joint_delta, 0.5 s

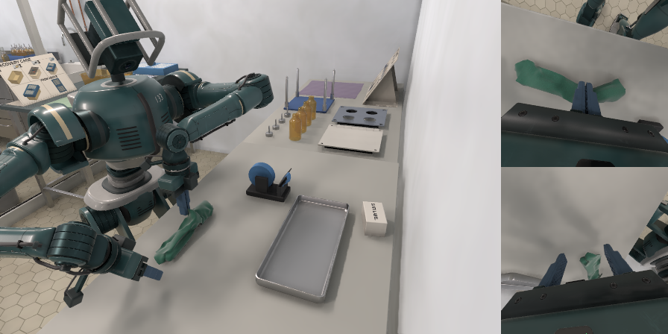R joints 68 69 -71 104 115 -80 -75, 403 -251 915, -15 55 -82, -97 -26 0, 70. L joints 101 5 -98 105 -81 81 -66, 329 -62 934, 0 0 -100, -27 96 0, 2. Torso joints 353. Base. Camera 933 -485 1440, -57 67 -48, 77 63 -5

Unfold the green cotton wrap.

L507502508496510509495502
